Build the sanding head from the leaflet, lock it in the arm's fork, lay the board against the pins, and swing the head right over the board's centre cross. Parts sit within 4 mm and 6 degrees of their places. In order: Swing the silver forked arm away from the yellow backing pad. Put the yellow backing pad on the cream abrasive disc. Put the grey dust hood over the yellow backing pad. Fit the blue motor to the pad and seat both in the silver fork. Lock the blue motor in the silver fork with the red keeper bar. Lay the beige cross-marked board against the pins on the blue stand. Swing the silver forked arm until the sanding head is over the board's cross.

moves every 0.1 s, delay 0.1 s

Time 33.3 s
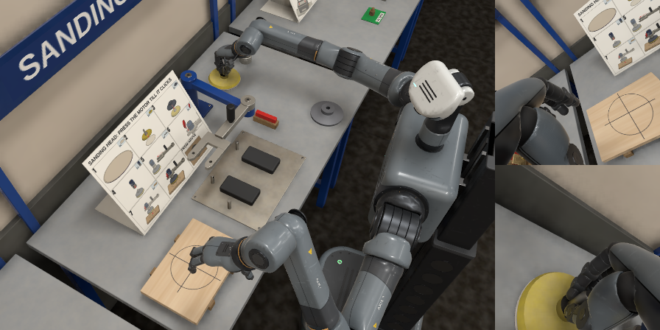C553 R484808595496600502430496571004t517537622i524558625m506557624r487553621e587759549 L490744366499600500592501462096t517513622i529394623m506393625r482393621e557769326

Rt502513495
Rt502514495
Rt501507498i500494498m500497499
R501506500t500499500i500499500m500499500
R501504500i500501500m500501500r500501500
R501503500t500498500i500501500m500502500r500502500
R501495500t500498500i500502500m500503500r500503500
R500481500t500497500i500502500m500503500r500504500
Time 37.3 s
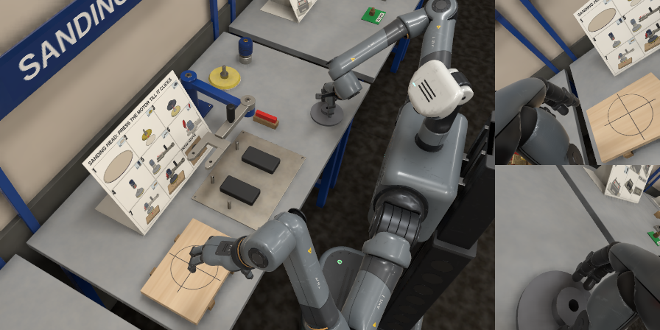C553 R577808548500600500494500600058t517512624i527586625m506586625r484585621e650719555 L490744366500600500592501462096t517513622i529394623m506393625r482393621e557769326

Ri500495500m500495500
Rt500505500m500498500
Rt501517497i499490499m500494499r500495500
Rt502530493i499484497m500491498
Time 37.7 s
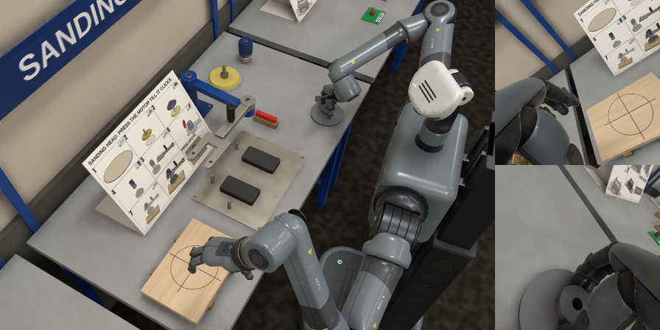C553 R577810548500600500494500600051t517513624i527581625m506581625r484580621e651722556 L490744366500600500592501462096t517513622i529394623m506393625r482393621e557769326

Rt503531492i499484497m500490498
Rt503530491i499482496m500489498r500497500
Rt503528492i498481496m500490499r500495500
Rt503525493i499482496r500495500
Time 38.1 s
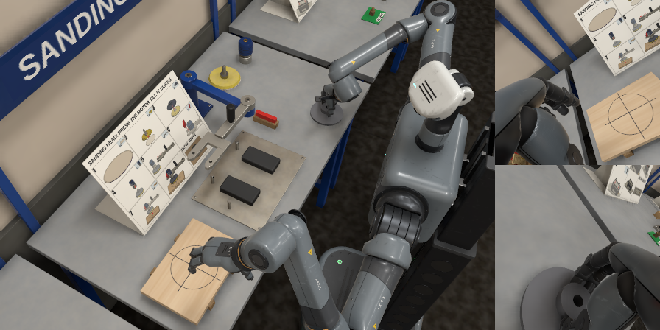C553 R577810548500600501494499600040t516521623i526577624m506577623r485576621e651723556 L490744366500600500592501462096t517513622i529394623m506393625r482393621e557769326

Rt503522495i499486498m500492500
R499503500t503516497i499489499m500494500
R496495502t503513498i499491499m500495500
R490486505499498500500t502510498i499492499m500496500
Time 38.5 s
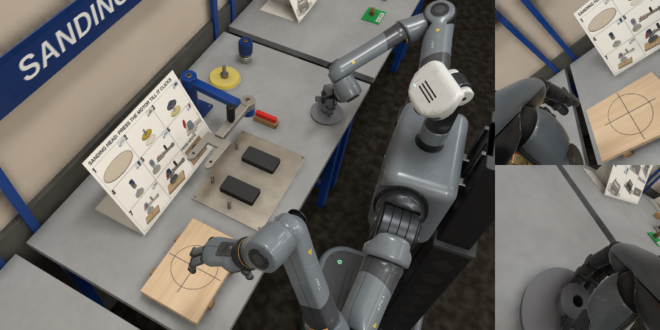C553 R577809548500600501494499600040t516520623i526577625m506577624r485571621e651723556 L490744366500600500592501462096t517513622i529394623m506393625r482393621e557769326

R475486512499494500500t501508499i499494499m500498500
R463491518499492500500t501507499i500495499
R457494522500491501500i499494499
R455494523500490501500t501508499
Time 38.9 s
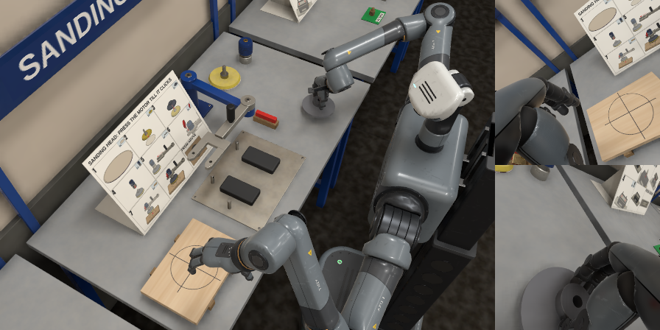C553 R567803553501600500487500599041t517519623i526577625m506577625r485571621e651729558 L490744365500600501592501462096t517513622i529394623m506393625r482393621e557769326

R455493521500490500500t501510499i499493499
R455491520501490500500t501511498i499492499
R455491521501490501500t501512498i499491499m500496500r500499500
R456492522501490501500t501511498
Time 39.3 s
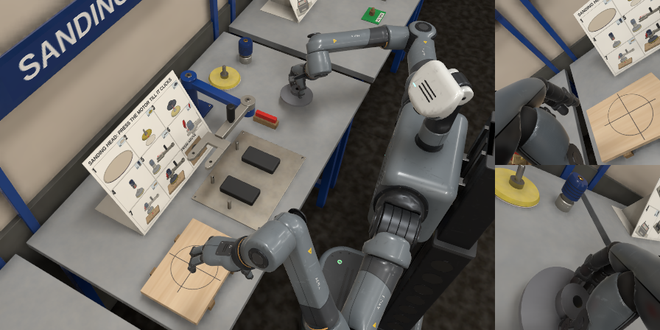C553 R548799563501600499472501596041t517519624i526577625m506577625r485571621e641746562 L490744366499600500592501462096t517513622i529394623m506393625r482393621e557769326

R457492523501490501500e469518500
R456491523500490501500t501510498i499493499
R456491522500491501500t501509499m500497499
R455490522501491501500t501508499i500494499m500498499
